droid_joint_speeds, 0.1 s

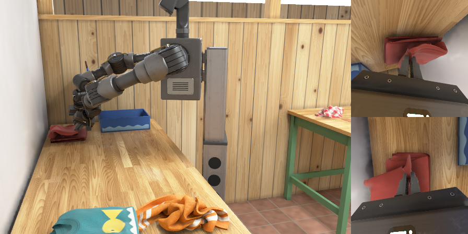R joints 84 6 -124 46 -61 -9 19, 710 -255 81, 31 -32 -89, -87 -49 -12, 7. L joints 66 -6 -99 58 -23 -34 61, 663 -141 78, 62 -38 -68, 77 45 45, 6. Torso joints 814. Base. Camera -66 1593 590, 9 -97 -24, -100 -9 0

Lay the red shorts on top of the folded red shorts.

[-0.05, 0.01, -0.02, 0.01, -0.03, 0.03, -0.04, 0.96, -0.08, -0.02, -0.04, 0.06, 0.06, -0.11, 0.00, 0.95, 0.000, 0.000, 0.000, 0.00]
